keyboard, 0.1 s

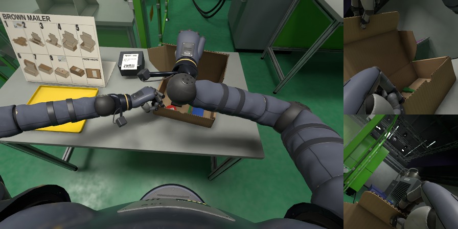R 45 312 454, 13 62 77, 10 -78 61, 0, tips 22 41 124, 24 53 125, 7 52 124, -10 43 56, -22 42 51. L -35 512 356, 61 79 9, -63 55 -54, 0, tips 21 -44 80, 18 -46 124, 6 -44 74, -10 -40 66, -22 -39 60. Camera 1389, 0 85 53, 100 0 0

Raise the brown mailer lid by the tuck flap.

R> r1 s1 k1 thumb 0 -1 0 index 0 1 0 middle 0 2 -1
